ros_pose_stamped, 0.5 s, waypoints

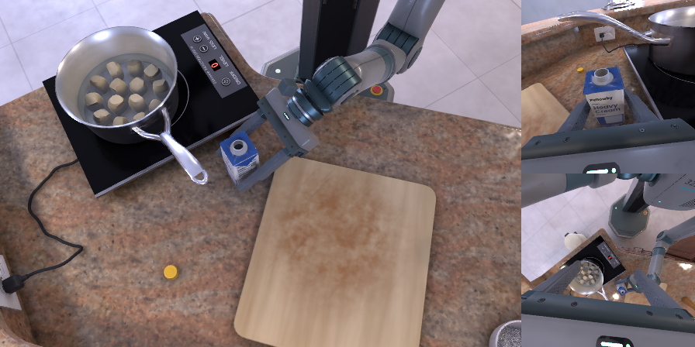R 369 -244 1385, 0 0 -100, 0 100 0, 128. L 664 -111 964, 61 -62 -50, -71 -70 0, 76. Camera 990 55 1766, -38 -13 -92, -25 97 -3
right_pose: {position: {x: 0.3695, y: -0.2442, z: 1.3852}, orientation: {x: 0.000, y: -1.000, z: -0.001, w: 0.001}}
right_gripper: {position: 0.1280}
left_pose: {position: {x: 0.6642, y: -0.1110, z: 0.9638}, orientation: {x: 0.797, y: -0.335, z: 0.463, w: 0.193}}
left_gripper: {position: 0.0760}

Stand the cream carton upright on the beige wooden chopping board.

right_pose: {position: {x: 0.3693, y: -0.2445, z: 1.3851}, orientation: {x: 0.000, y: -1.000, z: 0.000, w: 0.000}}
left_pose: {position: {x: 0.6636, y: -0.1111, z: 0.9641}, orientation: {x: 0.801, y: -0.331, z: 0.461, w: 0.191}}
left_gripper: {position: 0.0680}
